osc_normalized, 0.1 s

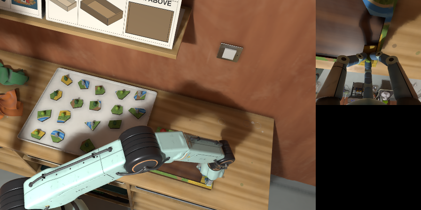R 333 -529 42, 0 1 -100, -35 -94 0, 9, tips 0 -13 145, 10 7 146, -11 6 146. Base. Camera -83 -381 1200, 51 10 -85, 27 -96 4

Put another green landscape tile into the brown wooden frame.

[-0.005, -0.005, -0.003, 0.000, 0.000, 0.000, 0.88, 0.000, 0.000, 0.000, 0.000, 0.000, 0.000, 0.000, 0.000, 0.000, 0.000, 0.000, 0.000]
